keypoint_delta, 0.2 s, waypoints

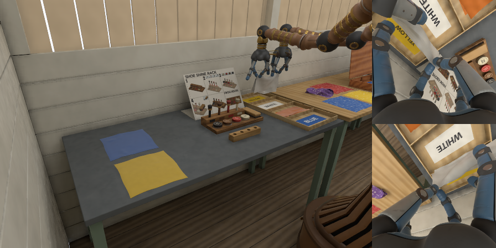R 676 411 1760, 0 100 -1, -72 0 70, 0, tips 0 3 177, 115 0 177, 0 21 176, -116 0 177. L 497 413 1663, 0 100 -1, 64 -1 -77, 0, tips 0 9 177, 115 0 177, 0 -10 177, -124 0 174. Base. Camera 640, -1 42 91, 100 1 0

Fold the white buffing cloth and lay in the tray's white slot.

R502516509503500498497500505t500505497i500500500m500494497r499500499 L501516507500500502500500502t500494496i500500500m500509495r494500496 B500500500
